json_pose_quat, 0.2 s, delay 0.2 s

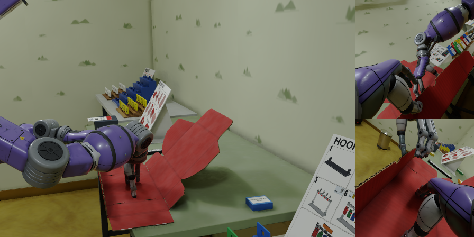R 559 -41 815, 2 2 -100, 5 100 2, 96, tips 16 -10 123, 21 106 124, 3 109 125, -13 107 122. L 470 53 889, 50 -36 -79, -64 46 -62, 42, tips 12 -21 124, 21 -78 125, 4 -77 125, -13 -78 122. Base. Camera 344 -1296 1305, 28 94 -21, 96 -29 -3
{"right": {"position": [0.559, -0.041, 0.815], "rotation": [0.009, 0.026, 1.000, 0.009], "gripper": 0.096, "thumb": [0.016, -0.010, 0.123], "index": [0.021, 0.106, 0.124], "middle": [0.003, 0.109, 0.125], "ring": [-0.013, 0.107, 0.122]}, "left": {"position": [0.470, 0.053, 0.889], "rotation": [0.150, -0.433, 0.840, -0.290], "gripper": 0.042, "thumb": [0.012, -0.021, 0.124], "index": [0.021, -0.078, 0.125], "middle": [0.004, -0.077, 0.125], "ring": [-0.013, -0.078, 0.122]}, "base": [0.000, 0.000, 0.000]}

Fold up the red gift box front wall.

{"right": {"position": [0.554, -0.043, 0.804], "rotation": [0.001, 0.022, 1.000, -0.005], "gripper": 0.087, "thumb": [0.016, -0.008, 0.123], "middle": [0.007, 0.098, 0.127], "ring": [-0.013, 0.107, 0.121]}, "left": {"position": [0.452, 0.053, 0.924], "rotation": [0.152, -0.415, 0.841, -0.312], "gripper": 0.045, "thumb": [0.014, -0.017, 0.124], "middle": [0.004, -0.078, 0.125]}}
